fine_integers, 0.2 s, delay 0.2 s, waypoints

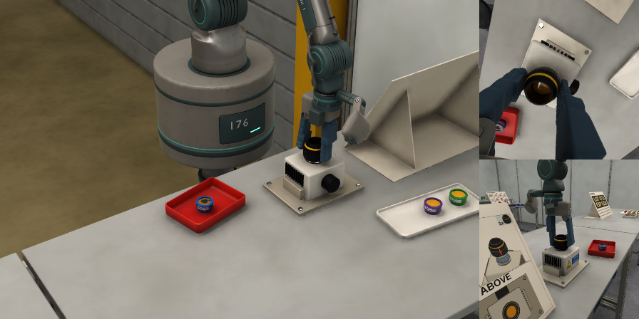R 509 18 110, 0 0 -100, 97 25 0, 55. Base. Camera 1738 -910 1082, -73 42 -54, 50 86 -1
50944,1801,11012,-19208,-24819,24,5486,0,0,0

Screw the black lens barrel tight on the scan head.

51016,1293,10991,-20991,-23324,38,4524,41,34,0
